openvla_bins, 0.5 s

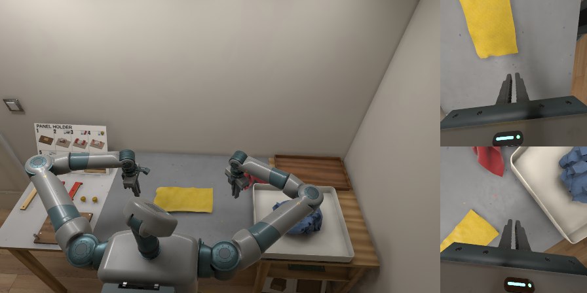R 79 247 1470, -2 71 70, 61 56 -56, 9. L -427 241 1477, -2 71 70, -5 70 -71, 10. Base. Camera 1349, 2 -71 -70

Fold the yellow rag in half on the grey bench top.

105 133 131 128 111 111 106 145 120 146 128 105 106 99 128 128 128
